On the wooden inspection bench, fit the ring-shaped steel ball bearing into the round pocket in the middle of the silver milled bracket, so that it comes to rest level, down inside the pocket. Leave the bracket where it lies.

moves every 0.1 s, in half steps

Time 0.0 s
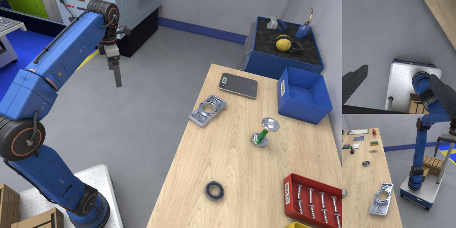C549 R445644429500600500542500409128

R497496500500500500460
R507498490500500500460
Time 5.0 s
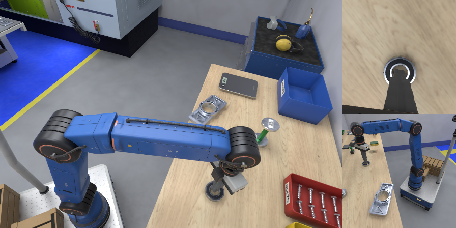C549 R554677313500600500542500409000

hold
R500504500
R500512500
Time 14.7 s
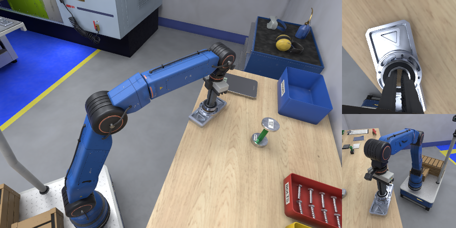C549 R562672417506600502542500409010

R496504498
R496502498
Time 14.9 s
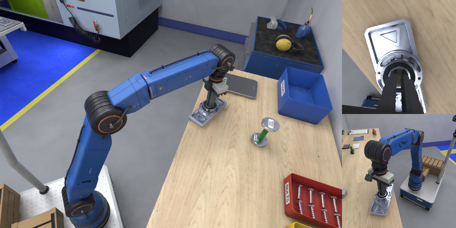C549 R562674416506600502542500409010

R493498498
R493498498
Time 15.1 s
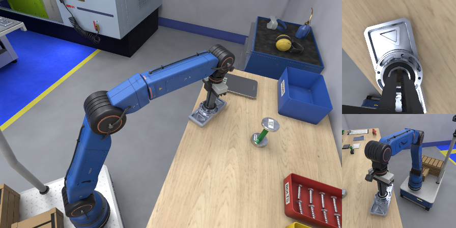C549 R562674416506600502542500409010

hold
R494498499498500501500
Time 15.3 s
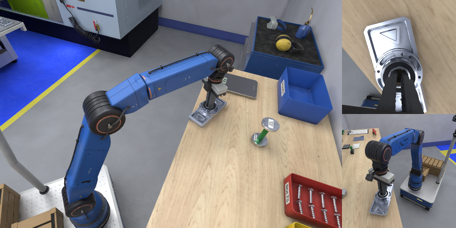C549 R561674416506600502541500409010

R494496499498500504500
R496496501496500505500
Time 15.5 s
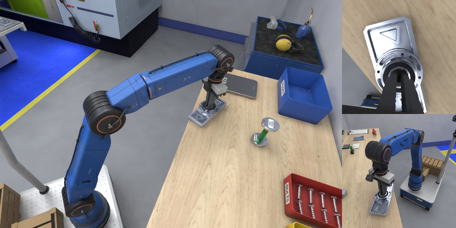C549 R561674416505600502542500409010

R497496500498500507500
R498496501496500505500
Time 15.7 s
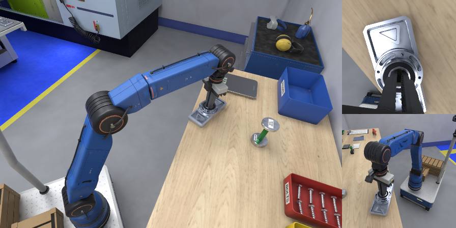C549 R561675416502600501542499409010

R498500501498500504500
R498504501498500504500
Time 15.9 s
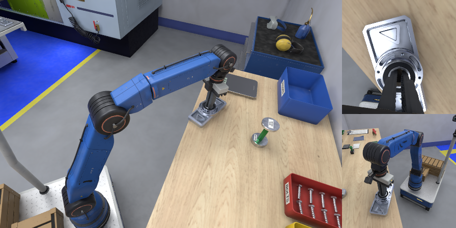C549 R561675416501600499542499409010

R500510500
R500514500
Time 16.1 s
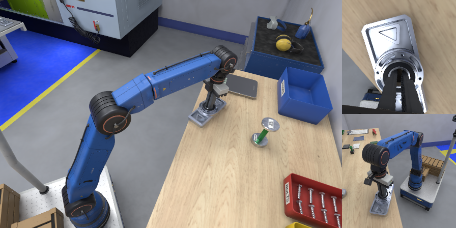C549 R561676416499600499542499409010

R500514500
R498516501
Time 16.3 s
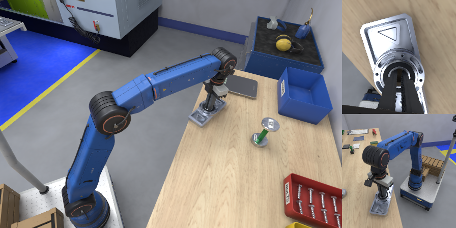C549 R561678416499600499542500409009

R500516500
R498512501
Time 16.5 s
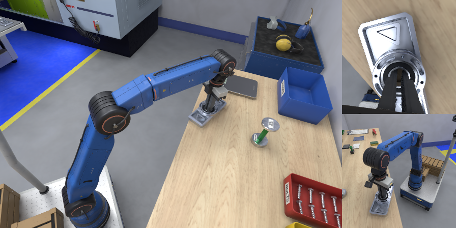C549 R561681416499600499542500409009

R498508501
R498502501
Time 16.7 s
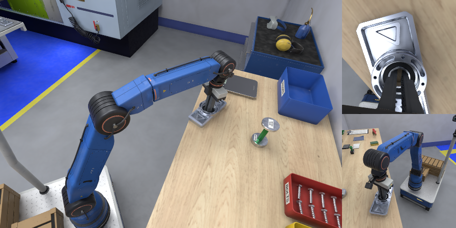C549 R561682416499600499541500409009

R498498501
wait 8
R498496501499500498491
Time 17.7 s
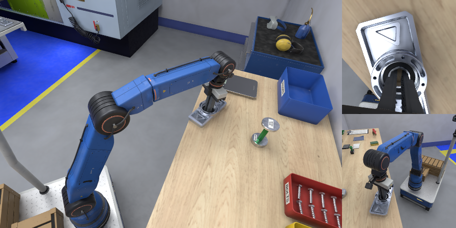C549 R561682416499600499541500409009

hold
hold
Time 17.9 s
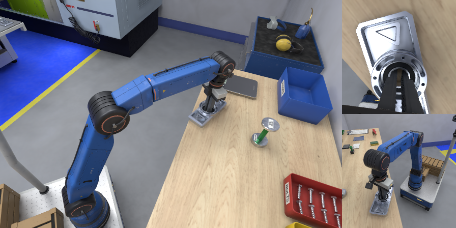C549 R561682416500600499541499409008

hold
hold
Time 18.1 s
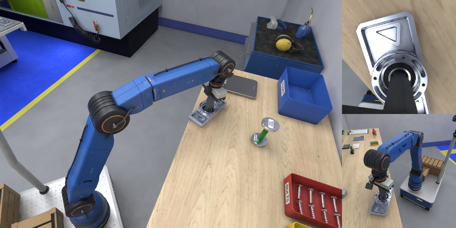C549 R561682416500600499541499409000

R499488498
R499476498
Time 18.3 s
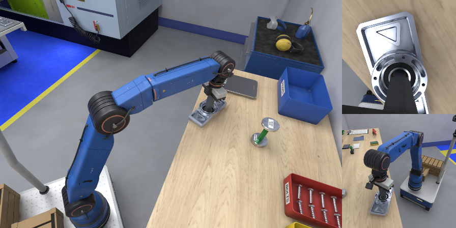C549 R561682416500600499542499409000

R496456498
R490440497
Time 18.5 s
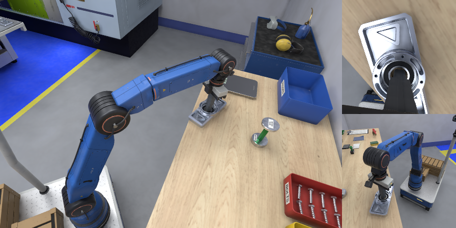C549 R561678416500600499541499409000

R481422492
R472410486500500500540
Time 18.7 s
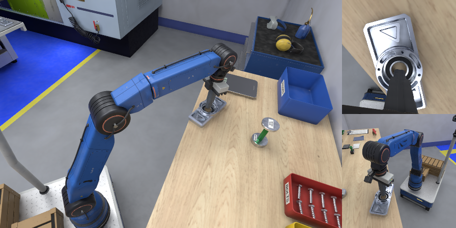C549 R560671415500600499542499409000

R456404478500500500540
R443408470500500500540
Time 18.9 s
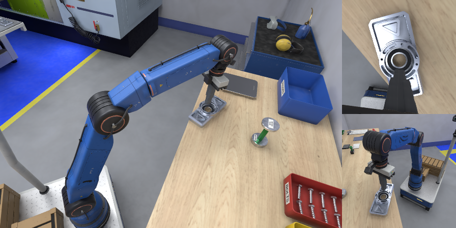C549 R556662413500600499542499409009

R435414466500500500540
R435424466500500500540
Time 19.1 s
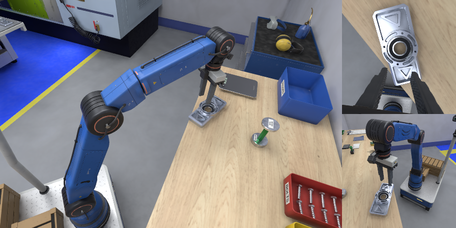C549 R550654410501600499542499409049

R445442473501500502540
R460458480501500502540
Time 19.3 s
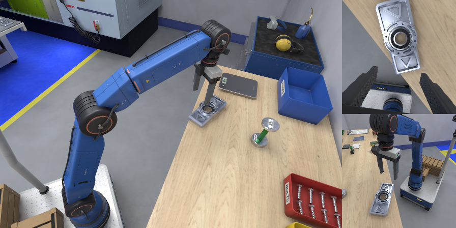C549 R545649407501600499542499409089

R476476488498500501539
hold
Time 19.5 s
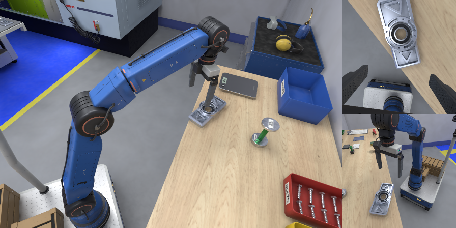C549 R542645405500600500542500409128

hold
hold
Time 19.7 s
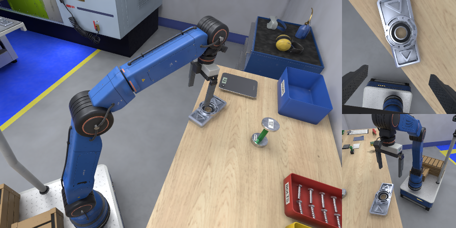C549 R542645405500600499542499409128

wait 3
R499496498
hold
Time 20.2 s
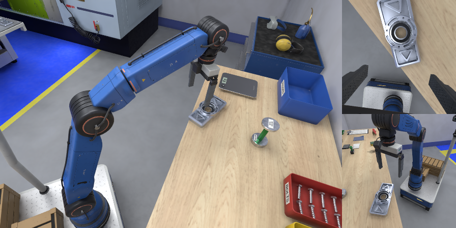C549 R542645405500600499542499409128

hold
hold
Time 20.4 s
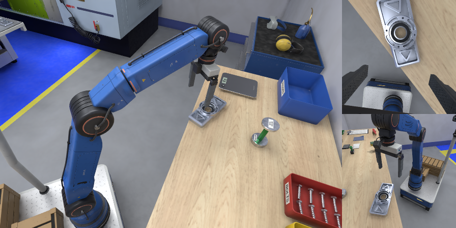C549 R542645405500600499542499409128

hold
hold
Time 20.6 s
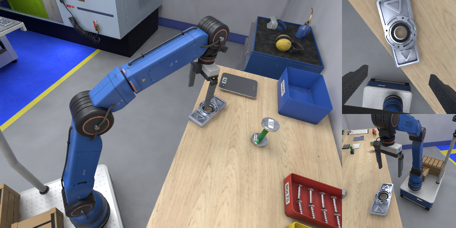C549 R542645405500600499542499409128

hold
hold
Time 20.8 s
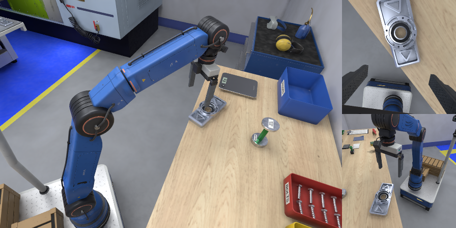C549 R542645405500600499542499409128

hold
hold
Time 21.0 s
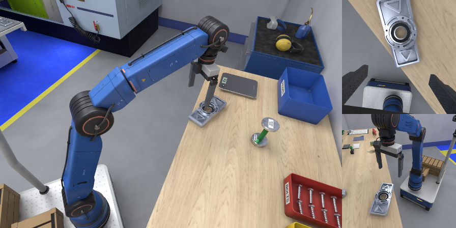C549 R542645405500600499542499409128

done
